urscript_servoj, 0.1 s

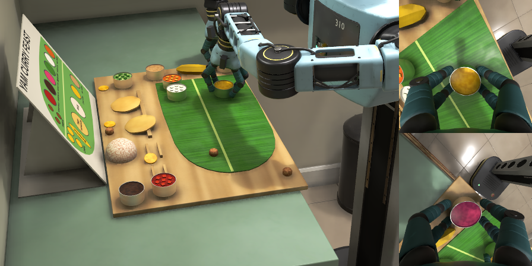R joints 88 121 -91 140 97 -90 -107, 230 -389 36, -9 13 -99, -57 81 16, 49, tips 18 -32 131, 19 33 131, -19 33 131, -19 -33 131. L joints 85 -19 -88 81 81 -81 61, 298 -237 41, 2 -23 -97, -77 62 -16, 40, tips 19 27 131, 19 -28 131, -19 -28 131, -19 28 131. Torso joints 656. Base. Camera 911 1238 843, -29 -81 -51, -93 36 -3
servoj([1.5439, 2.1196, -1.5905, 2.4428, 1.6988, -1.5761, -1.8619]) # right
rq_move(143) # right
set_thumb([0.018, -0.032, 0.131]) # right
set_index([0.019, 0.033, 0.131]) # right
set_middle([-0.019, 0.033, 0.131]) # right
set_ring([-0.019, -0.033, 0.131]) # right
servoj([1.4762, -0.3370, -1.5296, 1.4192, 1.4067, -1.4058, 1.0600]) # left
rq_move(165) # left
set_thumb([0.019, 0.027, 0.131]) # left
set_index([0.019, -0.028, 0.131]) # left
set_middle([-0.019, -0.028, 0.131]) # left
set_ring([-0.019, 0.028, 0.131]) # left
set_torso([0.656])
set_base([0.000, 0.000, 0.0000])

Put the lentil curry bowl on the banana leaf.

servoj([1.5484, 2.1233, -1.5761, 2.4462, 1.7096, -1.5875, -1.8595]) # right
rq_move(190) # right
set_thumb([0.018, -0.020, 0.131]) # right
set_index([0.019, 0.021, 0.131]) # right
set_middle([-0.019, 0.021, 0.131]) # right
set_ring([-0.019, -0.021, 0.131]) # right
servoj([1.5165, -0.3184, -1.4703, 1.4495, 1.4380, -1.4581, 1.0667]) # left
rq_move(137) # left
set_thumb([0.019, 0.035, 0.131]) # left
set_index([0.019, -0.035, 0.131]) # left
set_middle([-0.019, -0.035, 0.131]) # left
set_ring([-0.019, 0.035, 0.131]) # left
